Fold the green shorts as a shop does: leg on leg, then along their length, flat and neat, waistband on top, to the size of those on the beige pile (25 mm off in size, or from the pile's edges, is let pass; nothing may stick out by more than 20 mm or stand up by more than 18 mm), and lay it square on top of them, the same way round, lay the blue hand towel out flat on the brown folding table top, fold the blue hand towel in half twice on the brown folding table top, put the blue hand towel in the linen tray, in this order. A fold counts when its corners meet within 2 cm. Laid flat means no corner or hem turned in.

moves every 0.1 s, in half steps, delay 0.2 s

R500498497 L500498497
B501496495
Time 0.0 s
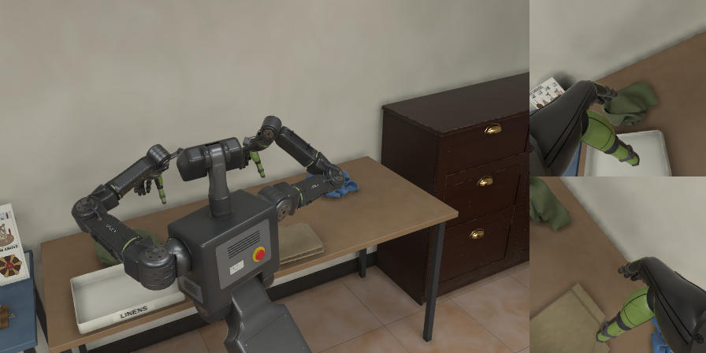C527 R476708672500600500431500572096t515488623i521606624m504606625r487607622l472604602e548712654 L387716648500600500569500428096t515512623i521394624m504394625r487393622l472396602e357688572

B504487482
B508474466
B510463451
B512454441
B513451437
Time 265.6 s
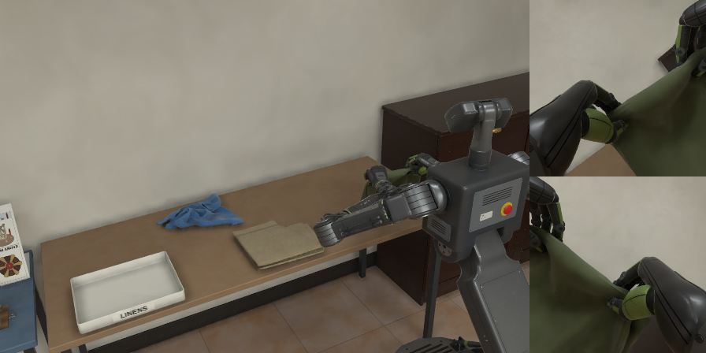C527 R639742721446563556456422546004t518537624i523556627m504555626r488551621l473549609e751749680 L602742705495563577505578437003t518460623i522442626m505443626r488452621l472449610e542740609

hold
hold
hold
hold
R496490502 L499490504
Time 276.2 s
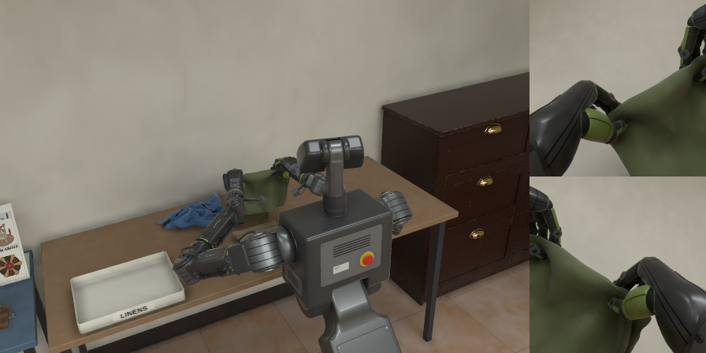C527 R498724701438547563467412534004t518537624i523556627m504555626r488551621l473549609e603751637 L462724686494547588503588453003t518460623i522442626m505443626r488452621l472449610e428739568

hold
hold
hold
hold
hold
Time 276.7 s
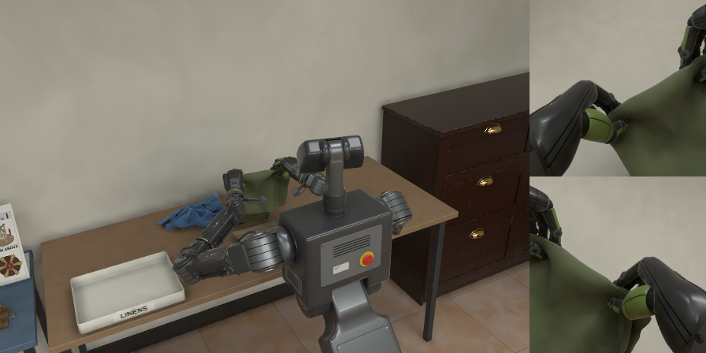C527 R498725701438547563467412534004t518537624i523556627m504555626r488551621l473549609e603751637 L462724687494547588503588453003t518460623i522442626m505443626r488452621l472449610e428739568

hold
hold
hold
hold
R498504496 L499504494
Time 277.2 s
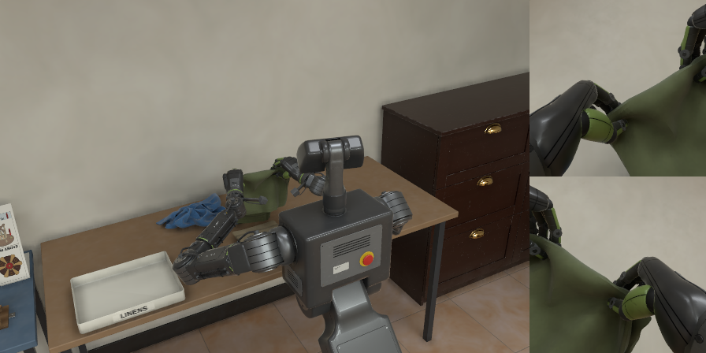C527 R498724701438547563467412534004t518537624i523556627m504555626r488551621l473549609e603751637 L462724687494547588503588453003t518460623i522442626m505443626r488452621l472449610e428739568

R498514493 L499514489
R498526490 L499524486
R499532489 L499532486
R501536486 L501536483e504522483
R504534483 L505536478
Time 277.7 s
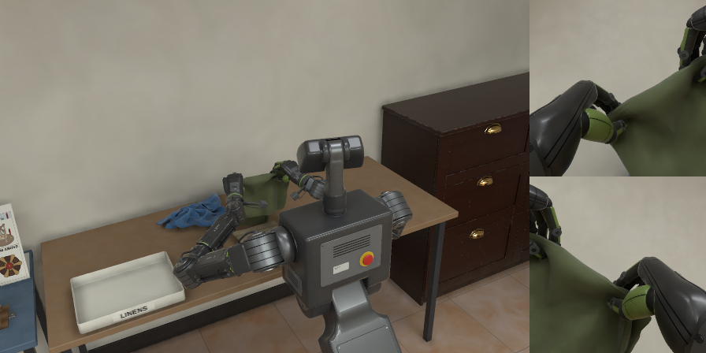C527 R497729700438547563467412534004t518537624i523556627m504555626r488551621l473549609e602753635 L461729685494547588503588453003t518460623i522442626m505443626r488452621l472449610e428741565

R506532479 L509534476
R509530476e510520475 L513532474
R513528472 L514530470
R515526469 L514526467
R516526464 L515522466
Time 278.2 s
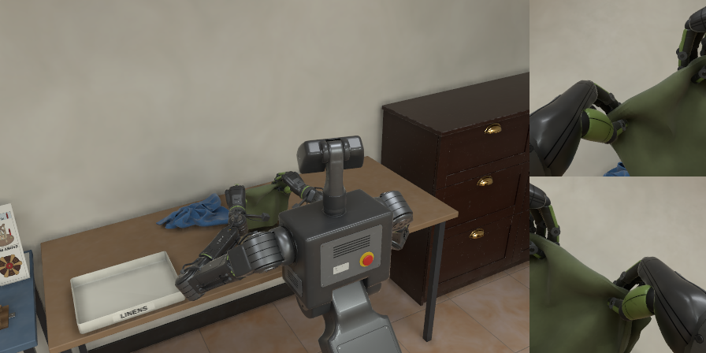C527 R499739695438547563467412534004t518537624i523556627m504555626r488551621l473549609e603760628 L463739679494547588503588453003t518460623i522442626m505443626r488452621l472449610e430748560

R517524463 L516520464
R516520464 L519518464
R516518464 L519518464e502512476
R516516464 L519518464
R518518465 L519520464
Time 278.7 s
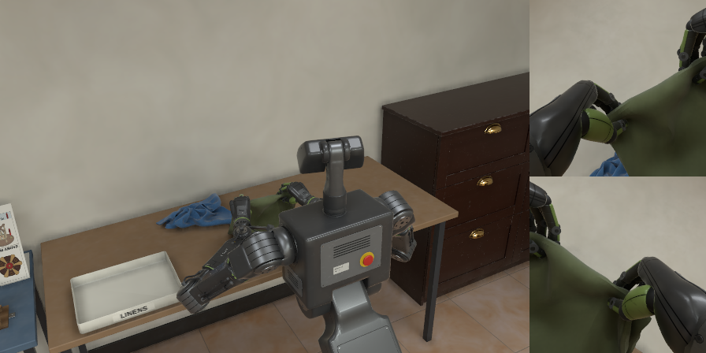C527 R503746685438547563467412534004t518537624i523556627m504555626r488551621l473549609e607766618 L468745670494547588503588453003t518460623i522442626m505443626r488452621l472449610e431754552

R519520464 L520520462
R520522462 L520520462
R518518465 L518518468
R516514471 L516518474e504508483
R513512477 L512516479
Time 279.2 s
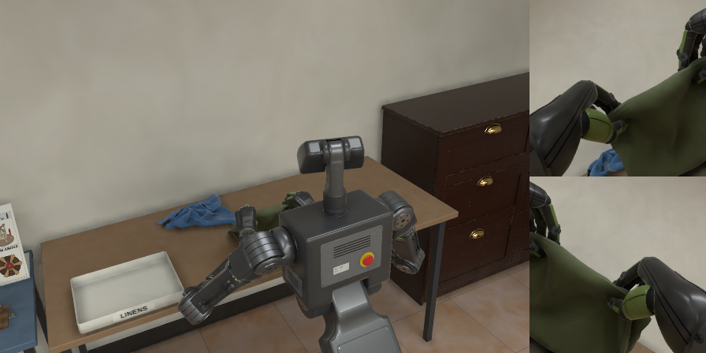C527 R508752676438547563467412534004t518537624i523556627m504555626r488551621l473549609e612771607 L473751660494547588503588453003t518460623i522442626m505443626r488452621l472449610e433758544

R510508485 L507510482
R505502491 L503504490
hold
hold
L501498498
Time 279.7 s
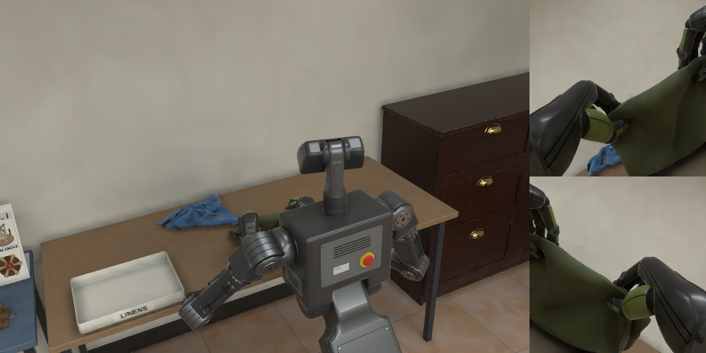C527 R511754671438547563467412534004t518537624i523556627m504555626r488551621l473549609e614773600 L475755656494547588503588453003t518460623i522442626m505443626r488452621l472449610e433760540

hold
hold
L501500498
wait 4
R503502493 L503502493
R509506486 L506506487
R511512480 L510510482
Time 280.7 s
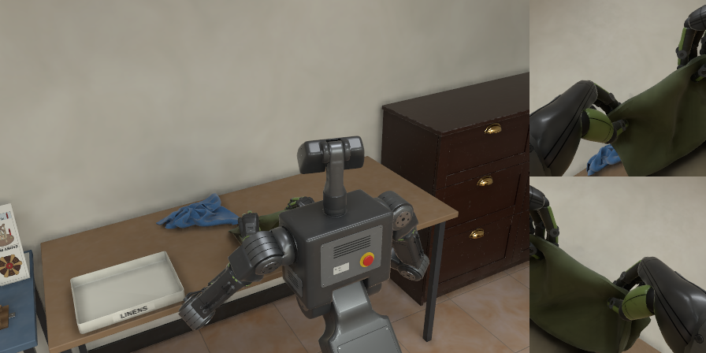C527 R511754672438547563467412534004t518537624i523556627m504555626r488551621l473549609e614773600 L475755656494547588503588453003t518460623i522442626m505443626r488452621l472449610e434760540

R512516476 L513514477
R516520471 L514518473
R517522470 L514522470
R514524470 L514524470e505506478
R513524472 L514524473
